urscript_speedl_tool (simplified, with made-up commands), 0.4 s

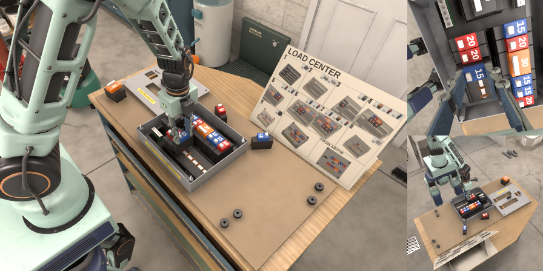R -74 659 584, 0 100 1, 75 -1 66, 37. Base. Camera 774, -1 75 66, 100 1 0

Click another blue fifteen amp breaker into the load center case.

speedl(in_tool([0.002, -0.003, 0.065, 0.00, 0.00, 0.00]), a=5)
rq_move(209)
set_base([0.000, 0.000, 0.000])
